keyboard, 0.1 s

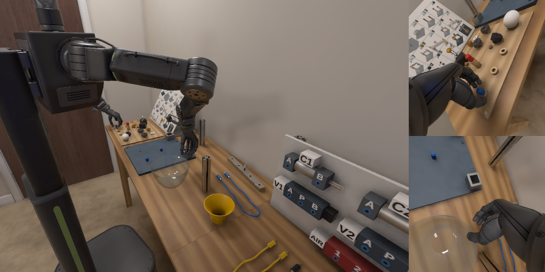R -83 477 805, -23 87 -43, 41 49 77, 26, tips 13 20 104, 18 58 105, 3 58 105, -10 59 102, -23 61 92. L -606 562 1305, 0 100 0, -100 0 -4, 28, tips 12 -19 105, 20 -60 105, 5 -60 105, -9 -34 56, -18 -33 49. Base. Camera 590, 1 44 90, 100 -2 0

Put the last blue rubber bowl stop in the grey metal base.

L> x7 thumb 0 -5 0 index 0 6 0 middle 0 5 0
